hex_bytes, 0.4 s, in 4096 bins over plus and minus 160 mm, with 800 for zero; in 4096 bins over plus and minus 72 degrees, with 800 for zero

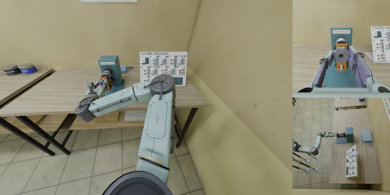R -289 339 543, -6 0 100, 100 1 6, 42. Base. Head -12 40. Camera 509, 0 64 76, 100 0 0

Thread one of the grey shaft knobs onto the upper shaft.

80E80384D800800800C0B800800800800800
